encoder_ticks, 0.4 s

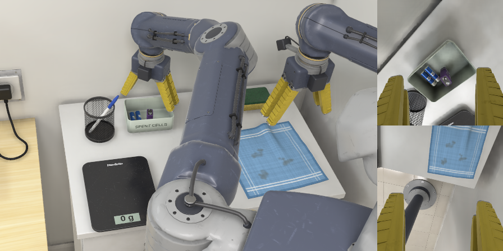R joints 94 -5 -88 75 130 -113 74, 572 164 283, 0 0 -100, 68 -73 0, 110. L joints 91 7 125 54 48 72 101, 685 561 78, 4 0 -100, -4 -100 0, 110. Camera -427 117 1135, 69 20 -69, 36 -93 9
3113,1992,1047,2896,3529,760,2887,110,3083,2133,3474,2664,2599,2871,3199,110

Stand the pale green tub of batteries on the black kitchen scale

3113,1992,1047,2896,3529,760,2887,110,3062,2139,3454,2599,2523,2935,3055,110
